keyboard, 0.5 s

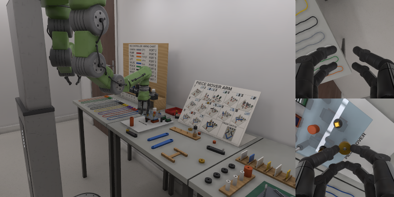R -17 415 1215, 0 100 0, -31 1 -95, 18, tips 18 -16 146, 18 18 146, -18 5 145, -18 -5 145. L -561 285 1521, 0 100 0, -98 0 -21, 30, tips 18 23 147, 18 -23 147, -18 -23 146, -18 23 147. Base. Camera 480, 0 25 97, 100 -2 0

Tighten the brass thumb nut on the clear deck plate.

R> d2 w4 e12 x14 index -2 0 0 L> x1
